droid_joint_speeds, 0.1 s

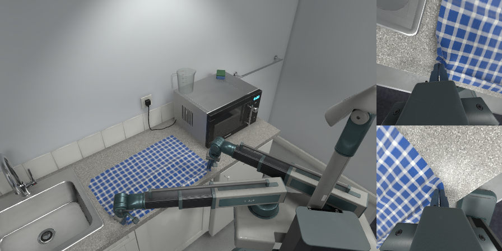R joints -63 115 121 -5 -77 64, 377 440 929, 17 17 -97, 1 -99 -17, 2. L joints 102 124 127 12 -83 -33, -45 848 929, 18 17 -97, 93 -36 11, 2. Torso joints 672. Camera -704 448 2107, 78 9 -62, 12 -99 0

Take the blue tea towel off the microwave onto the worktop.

[0.01, 0.005, 0.004, 0.00, 0.00, -0.01, 0.95, -0.01, 0.002, 0.002, -0.02, 0.01, 0.16, 0.47, 0.000]
